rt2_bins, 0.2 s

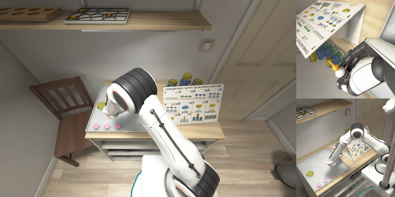R 598 159 193, 87 -47 16, -14 -53 -83, 28, tips 21 40 177, 34 88 179, 9 90 178, -14 59 84, -30 58 76. Base. Head 0 50. Camera 18 158 828, 64 0 -77, 0 -100 0

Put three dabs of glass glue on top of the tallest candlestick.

0 115 137 122 110 145 139 232 128 128 128 128 128 128 128 128 128 128 128 128 128 128 128 128 128 128 128 128
